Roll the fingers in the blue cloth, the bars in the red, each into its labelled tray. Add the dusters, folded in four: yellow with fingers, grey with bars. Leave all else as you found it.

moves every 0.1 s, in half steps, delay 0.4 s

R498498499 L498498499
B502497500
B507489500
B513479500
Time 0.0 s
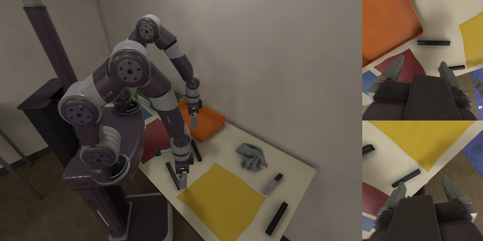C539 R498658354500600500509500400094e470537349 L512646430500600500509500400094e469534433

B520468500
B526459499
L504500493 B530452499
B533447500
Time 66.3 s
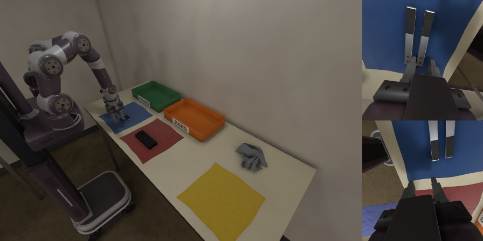C539 R392676470500600500572500569041e382552454 L372679504500600500428501431034e349555496

R479520492e489520503 L460522485e504510501
R481518495502500501497 L466520487
R486512496502500501507 L474516489500500500500
R491508495 L484510491
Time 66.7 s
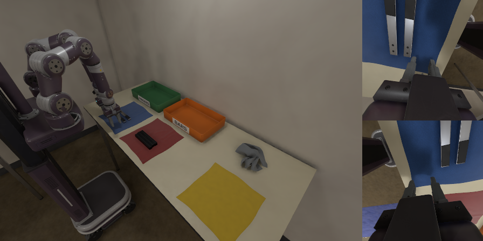C539 R387681469500600500572500569041e381556457 L362681502500600500428500431034e348555496

R495504497500500500500 L491506495
hold
hold
hold
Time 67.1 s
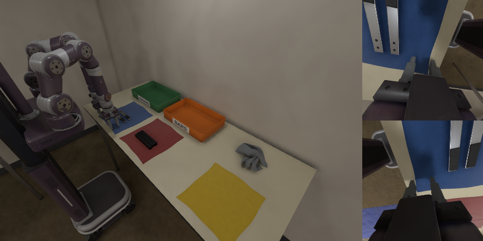C539 R384686468500600500572500569038e379560457 L355686499500600500428500431037e349559497

hold
R498508499 L502506501
R498516499 L504514501
R499518498 L501516502e515516506
R501514498 L499514502e515514506
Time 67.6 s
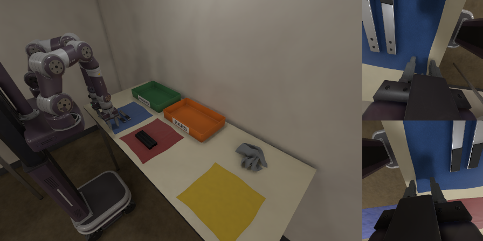C539 R383686468500600500572500569038e379560457 L355686499500600500428500431037e349559497

R501512498 L500510500e511512505
R499510498 L501508498e508508502
R498504499 L498504499
R498502499 L498504499
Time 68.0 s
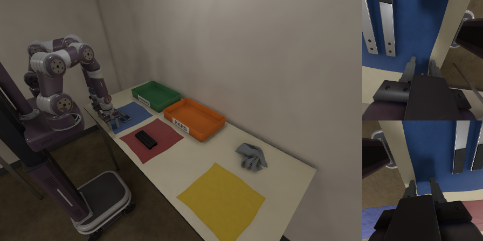C539 R383690468500600500572500569038e380563459 L355689499500600500428500431037e351562498

hold
hold
hold
hold
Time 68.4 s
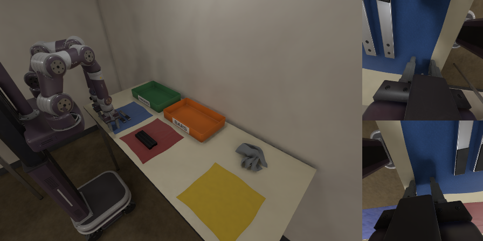C539 R383691468500600500572500569038e380565459 L355691499500600500428500431037e352564498

R501502502500500500495 L502500501500500500496
R505502505500500500490 L503502503500500500490
R505502505 L505502505
R505502505500500500496 L504502507500500500497
R505502505 L505502505
R507502504500500500496 L503502505500500500495
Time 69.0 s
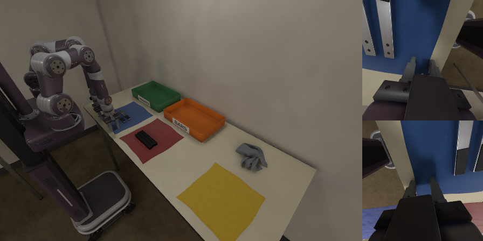C539 R384691468500600500572500569028e380565459 L356691500500600500428500431027e353564498

R505502503 L503504503
R503502503500500500495 L503504503500500500496
R503502503 L503504503
R503502503500500500496 L503504503501500498495
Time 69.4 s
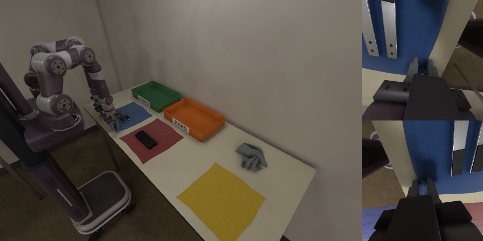C539 R385691469500600500572500569024e381565459 L357691501500600500428500431025e352564499

L503502503
R502504501 L503504503
L501504502
R502504501500500500497 L499504502500500500497
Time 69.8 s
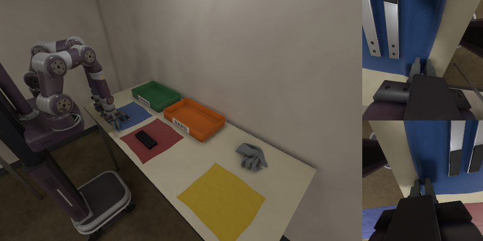C539 R385691470500600500572500569015e381565459 L357691501500600500428499431016e353564500

R502502501500500500505 L501504502500500500505
R502502501500500500504 L501504502500500500504
hold
R500504500500500500514e504502507 L500504500500500500514
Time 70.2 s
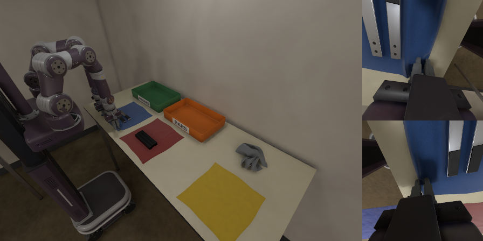C539 R386691470499600500572500569012e381565459 L358691502500600500428500431012e353564500

R501504498500500500504e504502507 L500504500500500500503
R501504498500500500494e503502505
R499504498500500500492 L498504499500500500492
R499504498500500500495 L498504499500500500495
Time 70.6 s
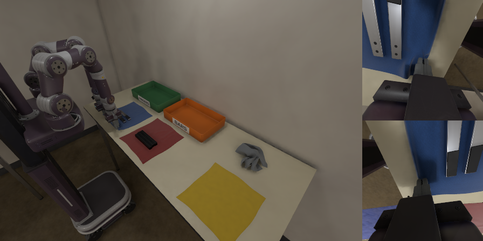C539 R386691471499600500572500569003e381565459 L358691502500600500428500431003e353564500

hold
hold
hold
hold
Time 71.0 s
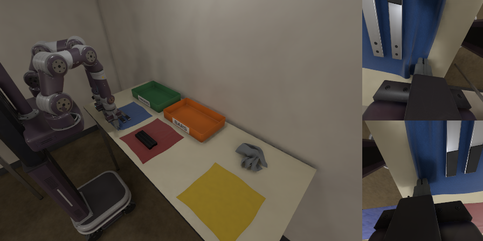C539 R386691471499600500572500569004e382565460 L358691502500600500428500431004e353564500

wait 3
R499502498 L498502499
R502494501 L500494500
R503484503 L500484500
R505478503 L500476500
R503478503 L500476500
R501482502e495488488 L498482499
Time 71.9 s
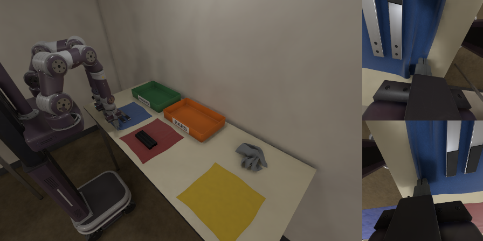C539 R386691471499600500572500569002e382565460 L358691502500600500428500431001e353564500

R501486502 L500488500
R502490501 L498490499
L500492500
R498498499 Le508498500
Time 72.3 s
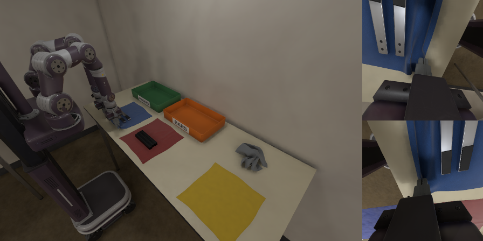C539 R388687472499600500572500569002e381561458 L359686503500600500428500431001e351560500

hold
R499498498
hold
hold
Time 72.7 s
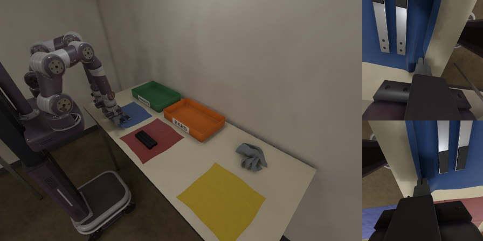C539 R388685472499600500572500569002e381560457 L359685503500600500428500431001e351558500

hold
R505490505498500501500 L505482505499500502500e486486498
R512482509495500503500 L510466511497500505500
R515480512495500505500 L513460512494500507500
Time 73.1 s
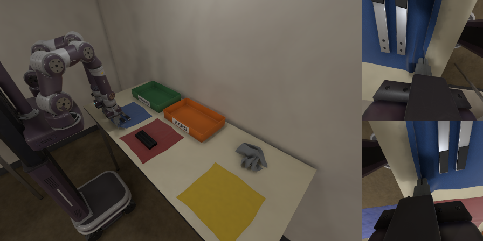C539 R388685472499600500572500569002e381560457 L359685503500600500428500431001e352558500

R515482514495500505500 L517464513495500505500
R517486515495500505500 L518474517495500505500
R517490515495500505500 L518484517494500507500
R516496517494500507500 L520492520494500507500
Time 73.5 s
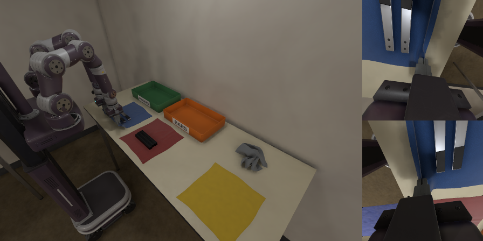C539 R390683474498600498572503569002e382559457 L360681504498600498428497431001e350556500

R518498517494500507500 L521498520494500507500
R518500517494500507500 L525500523494500509500
R518500519492500508500 L527502524494500509500
R518498517492500508500 L527502524494500507500
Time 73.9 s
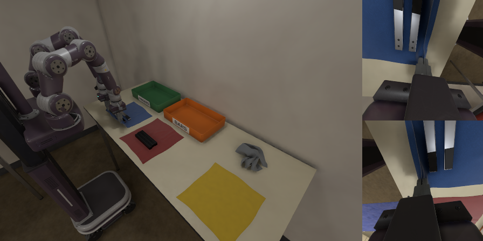C539 R394681478493600494572509569002e385559458 L365676508493600493428491431001e348553503

R517500513492500506500 L525502523492500506500
R514504510494500507500 L521504522492500506500
R512506509494500507500 L519508522494500507500
R510508509494500507500 L518514519494500507500
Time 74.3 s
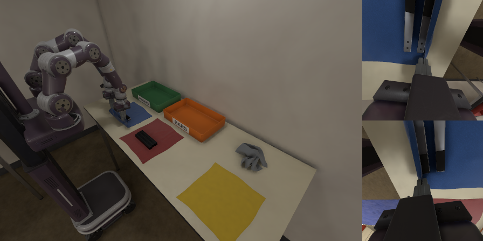C539 R397681481488599489571517568002e388562460 L370676513488599489429484432001e350556506

R510510509494500507500 L516518517494500507500
R508510508494500507500 L515522514494500507500
R508508508495500505500 L515522514497500505500
R507510506495500505500 L513524512497500505500
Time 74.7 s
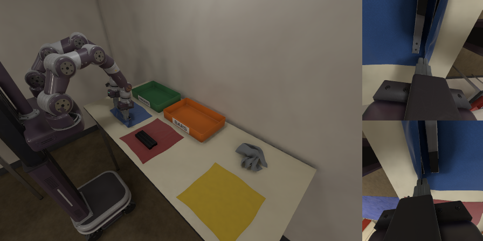C539 R401682484482597484570524567002e392567463 L375678518482597483430475433001e354563511

R505510505495500505500 L512524509497500505500
R505510505495500505500 L508522508495500505500
R503508503495500505500 L505518505495500503500
L501510502
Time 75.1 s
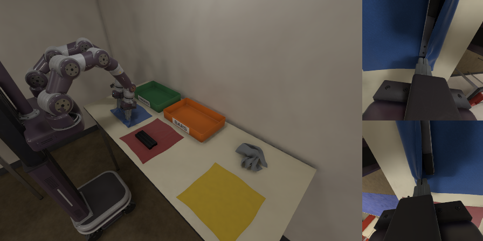C539 R402684486479596480569529566002e394570465 L378683521478595479431470434001e356569513

hold
L498498499
hold
hold
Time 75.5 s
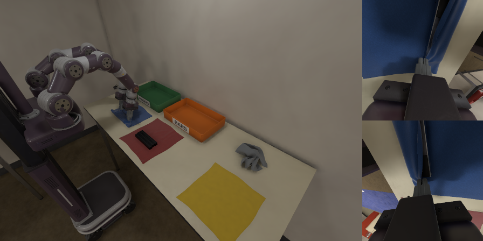C539 R403686487475594476568535565002e396575467 L380687523475594476432465435001e358577515

hold
R500498500500500500514 L498498499500500500514
L498498501500500500513
R502496501 L499496502
R504492501500500500508 L501494502502500501508
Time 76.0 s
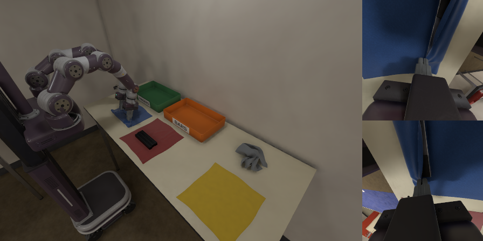C539 R403686487475594476568534565002e396575467 L380687523476594476432466435001e358577516

R507486506502500499500 L503488505502500499500
R510482511503500495508 L507482506503500497516
R513476514504500493500 L509474506505500495500
R518474517505500495500 L512470509505500495510
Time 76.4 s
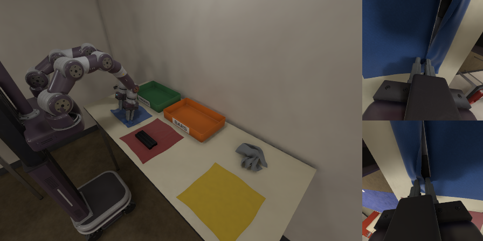C539 R404686488475594476568535565024e396575467 L380687523476594476432466435014e358577516

R527472524508500492500 L515470514508500492500
R533476530511500489504 L520472520511500489503
R540478536512500487500 L523476523512500487500
R543478539512500487500 L525476523512500487503
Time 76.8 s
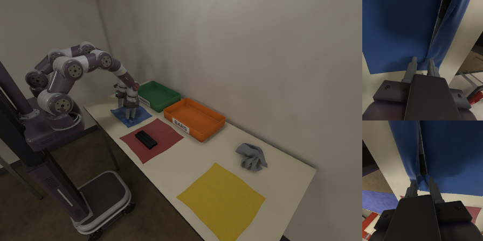C539 R406683490477595478569531565032e396573467 L382684525477595478431469434030e358574515

R537482533514500487500 L521480520514500487500
R527488524514500487500 L517484515514500487500
R511494511
R503496505503500495505
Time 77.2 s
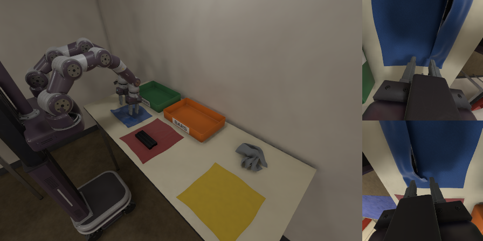C539 R413678496484598485571522567036e396570466 L386678529484598485430478432035e356569514

hold
R498498499500500500497 L500498500
hold
R499498498
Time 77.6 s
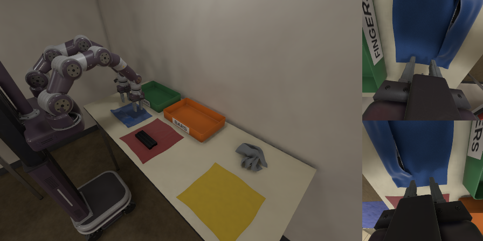C539 R419675501492599493572511569036e396569465 L389675532492599493428490431038e355565513

hold
hold
hold
hold
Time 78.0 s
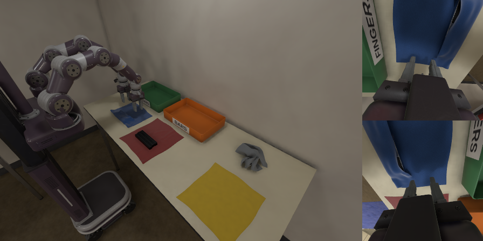C539 R419675502492599493572510569038e396568465 L390675532492599493428489431038e355565513

R513508514503500497500 L515510514503500497500
R528518528506500493500 L530520529506500493500
R533524532506500493500 L532524534506500493500
R530524529506500493500 L529524531506500493500
R521522522506500491500 L522522525508500492500
R514520516508500492500 L518522517508500492500
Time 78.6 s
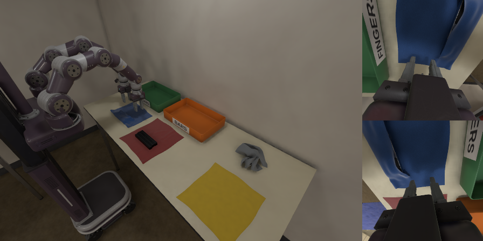C539 R422677504494600495572508569038e397571466 L393677535494600495428492431038e356569514

R508520510 L512520509
R503524505 L507522504
R503524503 L505522503
R502522501 L501524502
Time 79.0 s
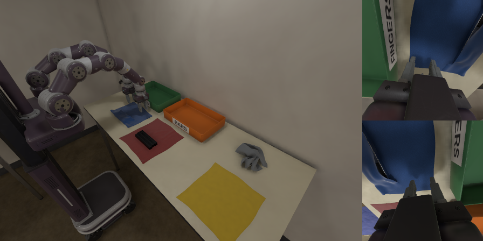C539 R427682509499600498572502569038e399576468 L398682540498600499428498431038e357573516

R500518500 L500520500
R498516499 L498516499
R499512498 L500510500
R499512498 L498510499
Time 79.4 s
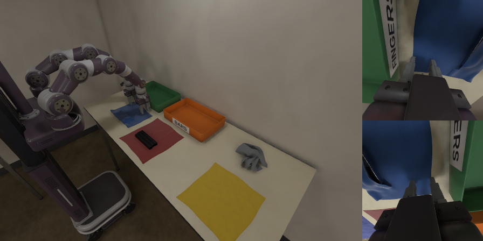C539 R428687511499600500572500569038e400581469 L400687542500600500428500431038e359578517

R499508498 L499508498
R499504498 L499504498
L499504498
hold
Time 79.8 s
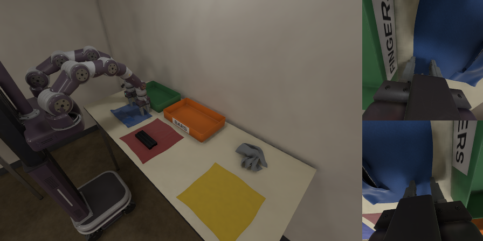C539 R428691511500600500572500569038e400584470 L400691542500600500428500431038e359582517

hold
R495504495500500500494 L495504497500500500494
R494504492500500500490 L493504494500500500490
R490504489 L490504491
R490504489498500501494 L490504491500500500494
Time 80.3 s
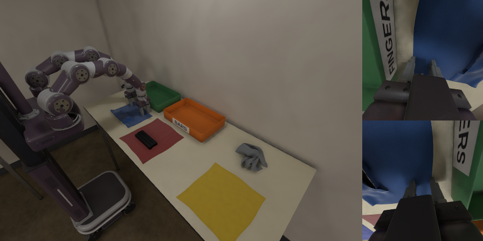C539 R428691511500600500572500569038e400584470 L400691542500600500428500431038e359582517

R490504491 L490504491
R492504492500500500495 L490504491499500502495
R492502492
R492502492499500502495 L491504494499500502495
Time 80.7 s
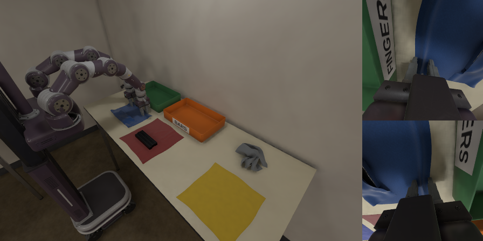C539 R427691510500600500572500569022e400583469 L399691541501600501428501431022e359581517

R494502492 L491504494
R494502492500500500497 L491504494500500500496
hold
R495502495 L493504496
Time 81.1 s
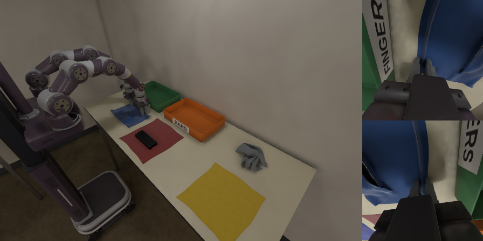C539 R426691509500600501572500569012e399582469 L398691540500600500428500431012e359581516

hold
R497502495498500501497 L495504497498500501497
hold
R497502497500500500504 L495504497499500502504
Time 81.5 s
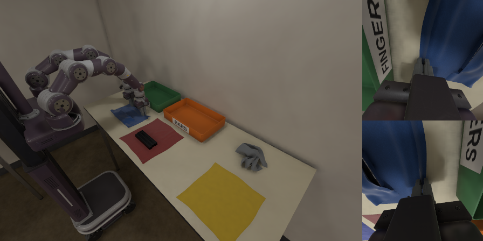C539 R425691508500600501572499569008e399582469 L397691540501600501428501431007e359580516

hold
R497502497500500500495 L495504497500500500495
hold
hold
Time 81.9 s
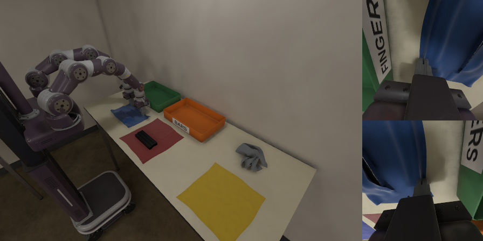C539 R425691508500600500572500569002e399582469 L397691539500600500428500431002e359580516

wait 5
R495486495 L493488496500500500500
R494470492501500498500 L491472494502500499500
R493458494503500497500 L490458491
R490456491503500497500 L485456488503500497500
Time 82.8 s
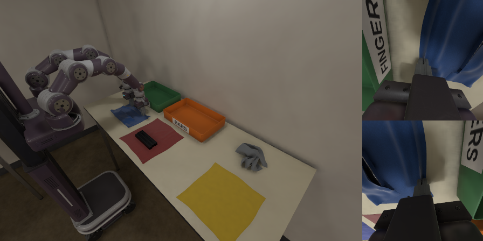C539 R425691508500600501572500569002e399582469 L397691539501600500428501431002e359580516

R486458484503500495500 L482456483505500495500
R481458478506500493500 L480456480506500493500
R476460475506500493500 L476456475506500493500
R470462473506500493500 L472458472508500494500
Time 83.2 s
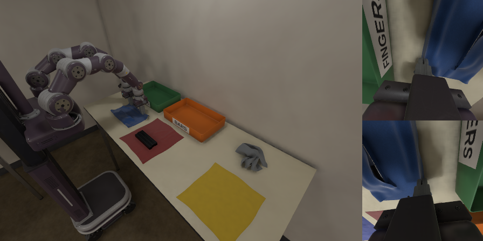C539 R424685507502600502572497569002e397574467 L396685538502600502428502431002e356572514

R467468470506500491500 L469464469508500494500
R467474470508498492500 L465470468508500494500
R467480470508500492500 L465478468508500492500
R467486470508500492500 L465484468509500490500
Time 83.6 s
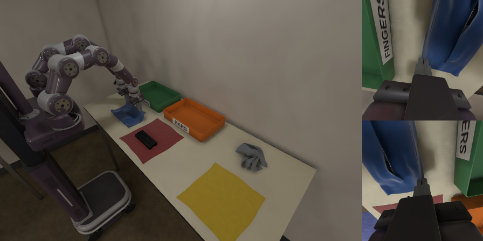C539 R421678503506600506572492569002e394566463 L392677534506600505428508431002e353563511

R465490468509500490500 L464488465509500490500
R462492465509500490500 L462490463508500492500
R462494463509500490500 L460492462508500492500
R464496465508500492500 L460496462509500490500
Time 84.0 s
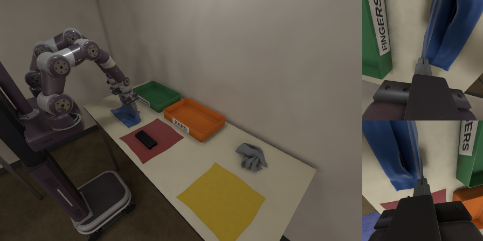C539 R414672497512599512571483568002e388558457 L385671528512599512429517432002e348554505

R464504465508500492500 L460504462508500492500
R465512468506500491500 L462512465508500494500
R470518471506500493500e467526454 L467522470506500493500e464518478
R476520473503500495500 L471526476506500493500
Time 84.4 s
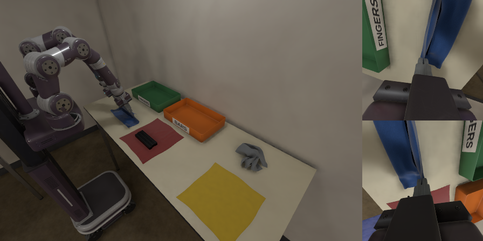C539 R407671491519596519570474567002e380555449 L378669521519597518430526433002e338552497

R480522476503500495500 L473528476505500495500
R479524478506500493500e497504512 L475528479505500495500e482522483
R478522482506500493500e500500523 L476526481505500495500e510510494
R478532482505500495500e500512525 L477532479505500495500e520514495
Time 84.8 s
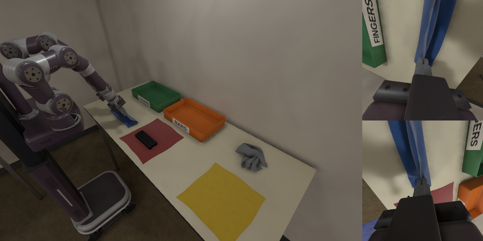C539 R400672484525594524568466565002e371560437 L371671514525594524432534435002e325556489

R479536480507500496500e498520524 L479536478506500493500e522520494
R480534480507500496500e497522526 L479536478504500493500e527522493
R480536482506500493500e495530528 L479538480503500495500e529528493
R483534485506500493500e493530527 L482534483503500495500e527528493
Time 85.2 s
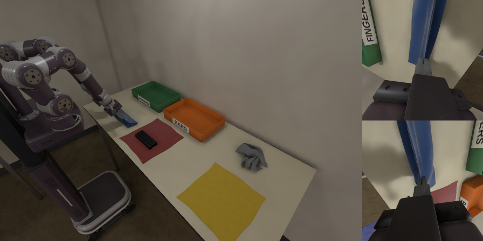C539 R395678479529592527566460564002e369562439 L365678509528592528434540437002e323562485

R487526486505500495500e492526521 L487526488505500495500e523524492
R490514491505500497500e494516513 L492514492503500495500e514516493
R495506495 Le507508498
hold
